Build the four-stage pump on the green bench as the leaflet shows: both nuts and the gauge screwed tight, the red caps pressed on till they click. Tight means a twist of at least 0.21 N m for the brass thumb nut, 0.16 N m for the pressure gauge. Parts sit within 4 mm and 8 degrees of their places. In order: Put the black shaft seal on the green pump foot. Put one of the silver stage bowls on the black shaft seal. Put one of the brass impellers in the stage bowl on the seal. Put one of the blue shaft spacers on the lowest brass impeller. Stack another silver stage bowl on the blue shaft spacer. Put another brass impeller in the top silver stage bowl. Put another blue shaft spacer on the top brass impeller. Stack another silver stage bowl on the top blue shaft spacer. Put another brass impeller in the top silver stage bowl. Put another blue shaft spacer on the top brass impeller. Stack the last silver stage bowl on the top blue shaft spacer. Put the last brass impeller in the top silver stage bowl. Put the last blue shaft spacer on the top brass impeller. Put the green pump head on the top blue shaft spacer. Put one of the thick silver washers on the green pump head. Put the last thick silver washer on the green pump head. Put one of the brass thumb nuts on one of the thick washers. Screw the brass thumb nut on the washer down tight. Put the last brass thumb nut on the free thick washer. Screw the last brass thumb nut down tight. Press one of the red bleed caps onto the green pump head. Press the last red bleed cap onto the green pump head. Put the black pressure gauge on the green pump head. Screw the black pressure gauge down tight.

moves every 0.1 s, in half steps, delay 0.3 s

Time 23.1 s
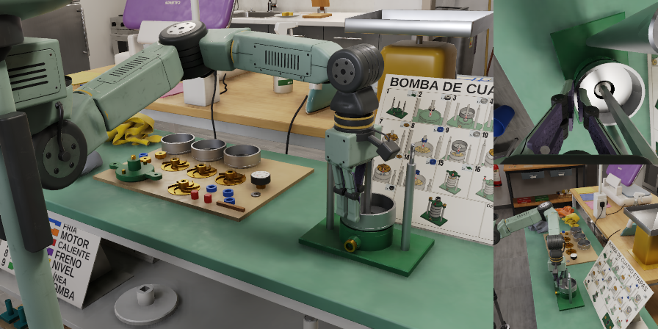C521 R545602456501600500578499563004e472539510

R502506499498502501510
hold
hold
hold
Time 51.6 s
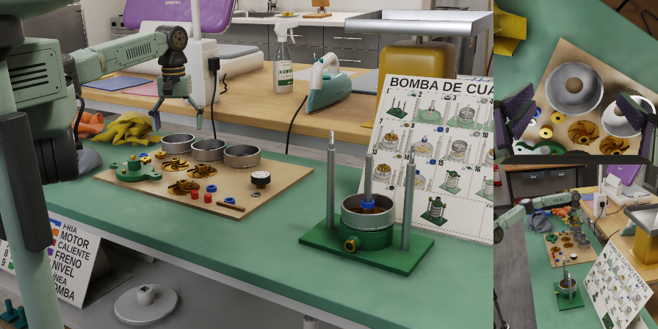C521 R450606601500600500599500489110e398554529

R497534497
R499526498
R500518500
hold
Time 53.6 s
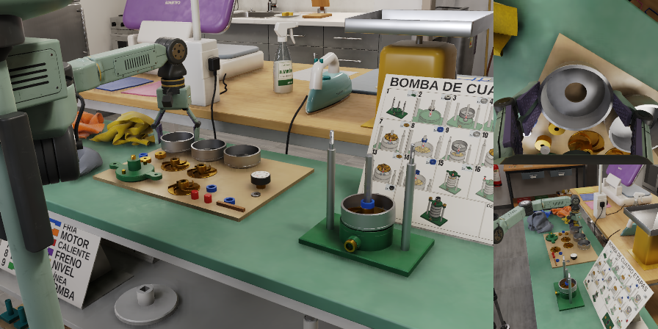C521 R449612601500600500599500489095e396558528

R500490500
hold
hold
R505474488
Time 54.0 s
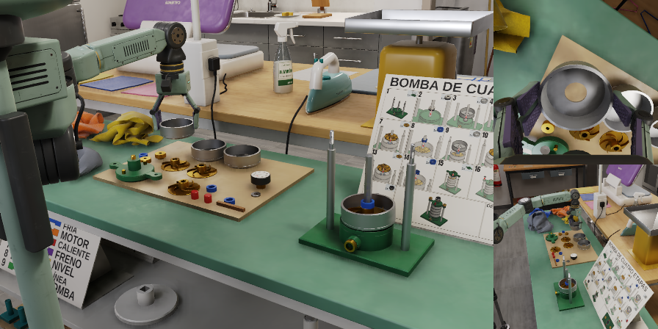C521 R450603600500600500599500489095e397553528

R514450474
R534444451502496499500
R555458433499494498500
R565468422497494500500
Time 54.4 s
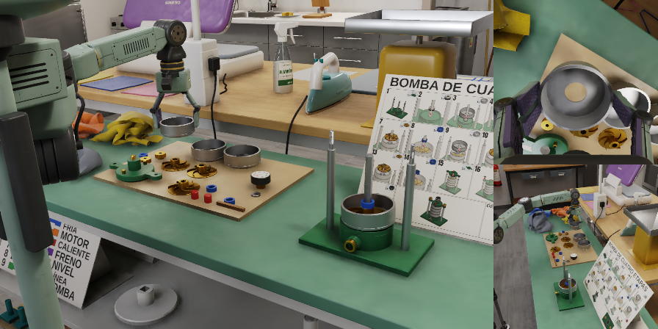C521 R451600599500600500599500489095e396552528

R568470416498494501500
R562472413500494500500
R561470409499494498500
R561472409499494498500
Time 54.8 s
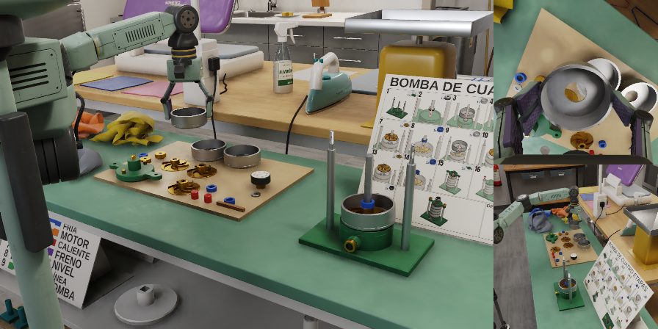C521 R462591584500600500600500493095e395547527

R565472408497494500500
R568472411497494500500
R566472415499494498500
R565472416499494498500
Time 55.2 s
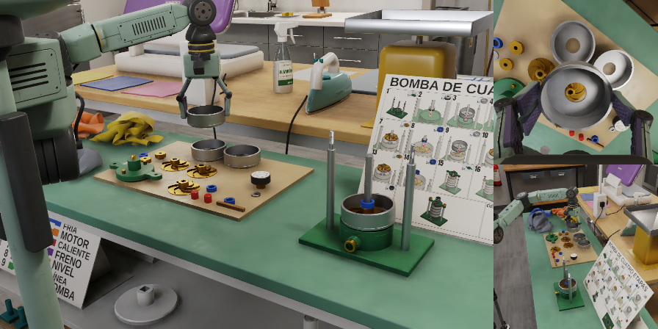C521 R476586565500600501600500498095e395543526

R562470419500494500500
R565468419498494501500
R566466421500494500500
R566470418499494498500
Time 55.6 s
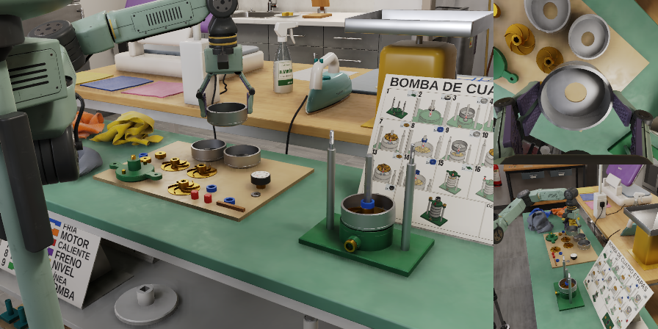C521 R490580547500600500600500502095e402538526

R566472415499494498500
R566468415499494498500
R566462415500494500500
R563466418500494500500
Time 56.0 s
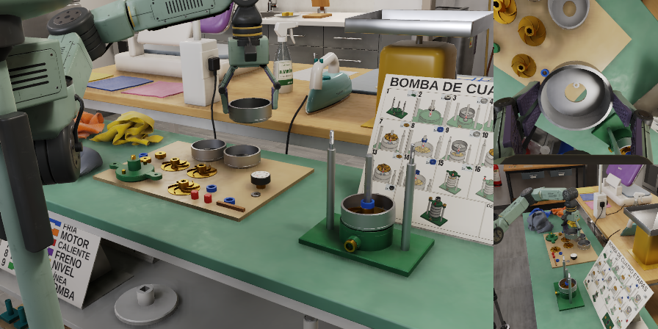C521 R504573530500600500600500507095e414532526

R564470415499494498500
R564474415499494498500
R565478413499494498500e579494478
R567482412500494500500e585506479
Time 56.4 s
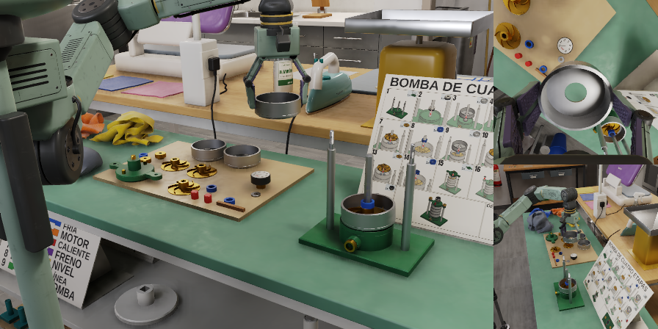C521 R516567514500600500599500511095e429526523

R564488412500494500500e584502471
R562492413502494499500
R562494410500494497500
R564496409499494498500
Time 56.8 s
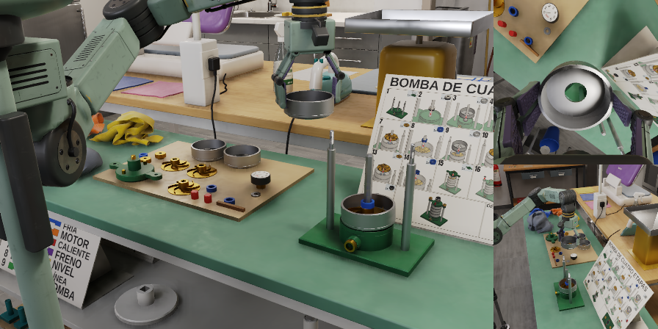C521 R532562493499600500599501516095e446524518

R564504412499494498500
R554524426
R539546444502496499500
R523566469
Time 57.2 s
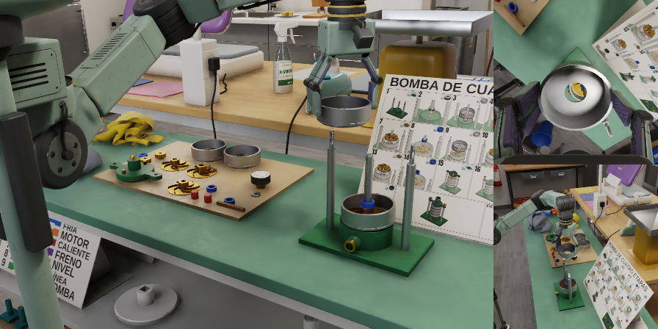C521 R544561476500600500598500521095e463522509

R509580489499500498500
R503588503
R502590506
R501576502
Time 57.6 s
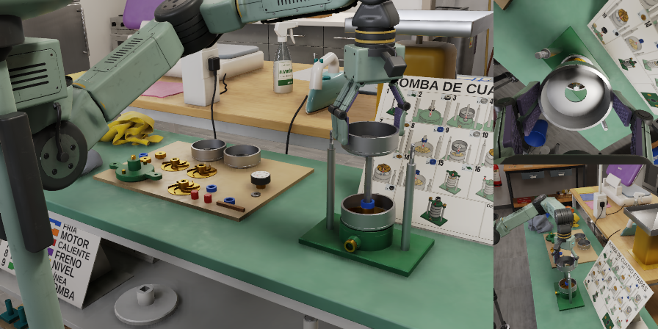C521 R553570463500600501597500524095e474525502

R502560499
R500530497
hold
hold
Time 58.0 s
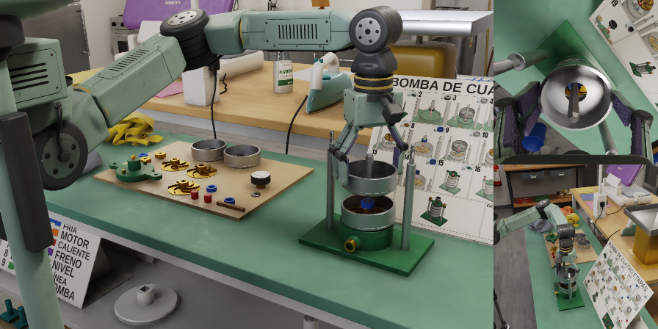C521 R554590464500600500597500523095e474534507

R498498501
R498502501
R499510498
R497518497
R497520497
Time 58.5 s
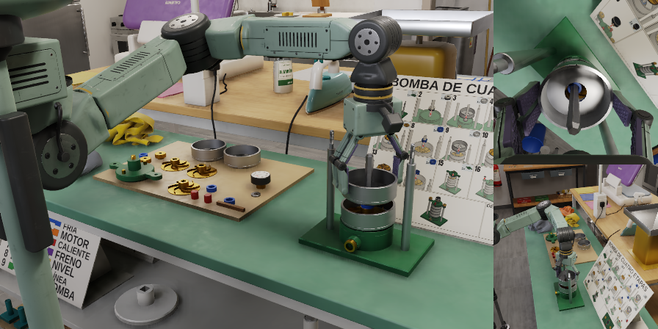C521 R554592464500600500597500523095e474535507

R496518498
R499512498
R500510500
R500506500
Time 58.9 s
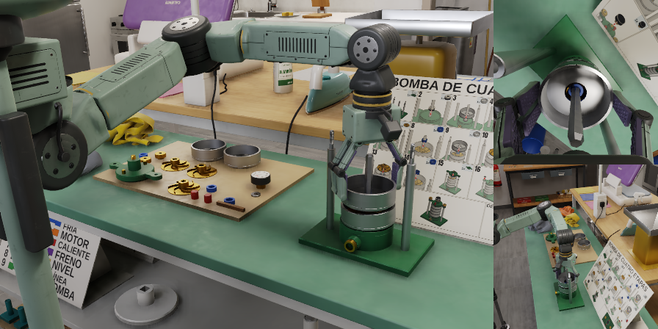C521 R553596463500600500597500523095e474537508

hold
hold
R500502500500500500514
R500502500500500500511
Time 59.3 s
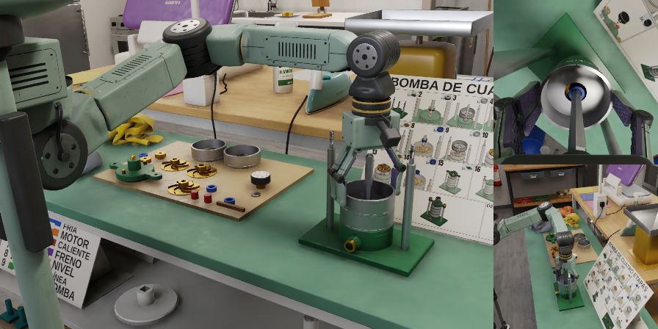C521 R553598463500600500597500523095e474538508

hold
hold
hold
hold
hold
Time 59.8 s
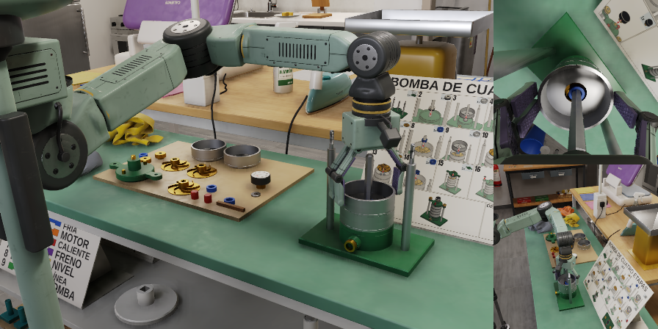C521 R553598463500600500597500523106e475538508

hold
R502472499
R502440499
R498408501
R497394503
R497388503
